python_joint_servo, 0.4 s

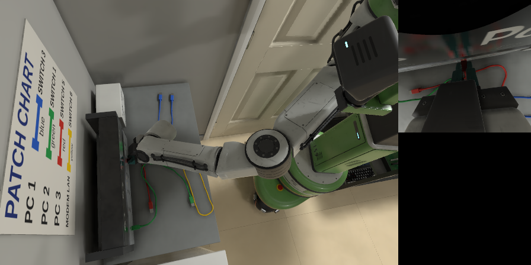R joints -55 77 114 68 -64 -38 -44, 937 198 57, 49 11 -86, 21 -98 0, 13. Torso joints 541. Base. Camera 779 457 919, -9 -41 -91, -99 -4 12
arm.servo_j([-0.961, 1.348, 1.994, 1.183, -1.114, -0.667, -0.763])
arm.gripper.move(0.013)
torso.move(0.541)
base.move(0.000, 0.000, 0.000)

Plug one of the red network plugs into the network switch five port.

arm.servo_j([-0.965, 1.350, 1.995, 1.193, -1.109, -0.669, -0.769])
arm.gripper.move(0.025)
